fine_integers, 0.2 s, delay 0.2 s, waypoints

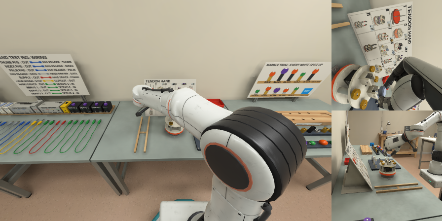R 590 97 167, 1 -72 -70, 100 1 0, 14, tips 21 41 177, 22 88 179, 9 64 90, -14 61 80, -31 59 73. Base. Camera 27 159 620, 78 1 -62, 1 -100 0
58966,9652,16674,17346,17613,-7364,1376,2090,4081,17697,2166,8793,17860,916,6382,8997,-1419,6069,7968,-3147,5929,7254,0,0,0

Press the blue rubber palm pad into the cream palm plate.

59253,10702,13236,17262,17720,-7313,37,2146,5024,17493,2288,7916,17614,903,6361,9029,-1434,6095,7925,-3049,5902,7265,-20,2,4
